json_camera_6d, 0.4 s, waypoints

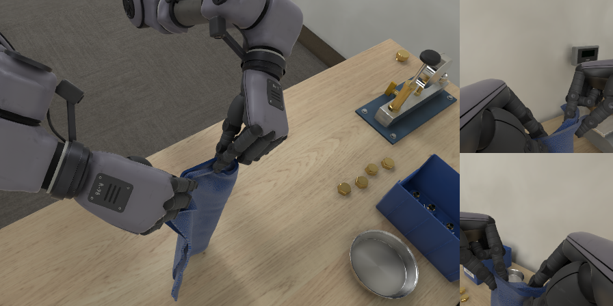R -61 46 471, 42 14 89, 82 36 -44, 0, tips 15 37 125, 21 53 126, 5 45 62, -12 43 56, -28 40 51. L -12 12 499, -55 76 35, -42 -61 67, 0, tips 13 -40 125, 21 -53 126, 5 -45 63, -12 -43 56, -28 -40 51. Base. Camera 757, 10 -57 -82
{"right": {"position": [-0.061, 0.046, 0.471], "rotation": [0.383, -0.923, -0.039, 0.821, 0.359, -0.445], "gripper": 0.000, "thumb": [0.015, 0.037, 0.125], "index": [0.021, 0.053, 0.126], "middle": [0.005, 0.045, 0.062], "ring": [-0.012, 0.043, 0.056], "little": [-0.028, 0.040, 0.051]}, "left": {"position": [-0.012, 0.012, 0.499], "rotation": [-0.724, -0.222, -0.653, -0.417, -0.614, 0.671], "gripper": 0.000, "thumb": [0.013, -0.040, 0.125], "index": [0.021, -0.053, 0.126], "middle": [0.005, -0.045, 0.063], "ring": [-0.012, -0.043, 0.056], "little": [-0.028, -0.040, 0.051]}, "base": [0.000, 0.000, 0.000]}

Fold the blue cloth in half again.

{"right": {"position": [-0.061, 0.046, 0.471], "rotation": [0.383, -0.923, -0.039, 0.821, 0.359, -0.445], "gripper": 0.000, "thumb": [0.016, 0.051, 0.120], "index": [0.020, 0.038, 0.121], "middle": [0.005, 0.045, 0.063], "ring": [-0.012, 0.042, 0.056], "little": [-0.027, 0.039, 0.051]}, "left": {"position": [-0.011, 0.012, 0.499], "rotation": [-0.724, -0.223, -0.653, -0.416, -0.613, 0.671], "gripper": 0.000, "thumb": [0.016, -0.057, 0.120], "index": [0.019, -0.036, 0.120], "middle": [0.005, -0.045, 0.063], "ring": [-0.012, -0.043, 0.056], "little": [-0.027, -0.040, 0.051]}, "base": [0.005, 0.101, -0.107]}
